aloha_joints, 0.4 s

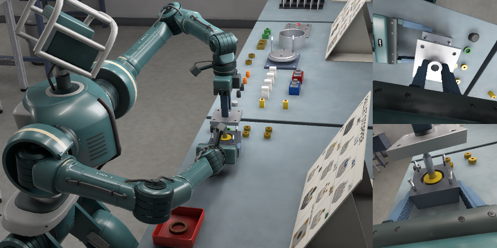R joints 83 11 -102 93 -37 10 -63, 398 218 28, -4 96 -29, 100 5 0, 84. L joints -43 127 58 110 118 -89 52, 404 250 132, 0 0 -100, -5 100 0, 27. Torso joints 280. Base. Camera 798 -1342 943, -28 84 -46, 96 28 -7
[-0.742, 2.221, 1.017, 1.920, 2.055, -1.552, 0.904, 0.25, 1.455, 0.194, -1.773, 1.630, -0.642, 0.171, -1.101, 0.76, 0.280, 0.000, 0.000, 0.000]

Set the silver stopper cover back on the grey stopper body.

[-0.731, 2.207, 1.013, 1.954, 2.057, -1.549, 0.923, 0.00, 1.456, 0.194, -1.775, 1.631, -0.642, 0.169, -1.101, 0.67, 0.280, 0.000, 0.000, 0.000]
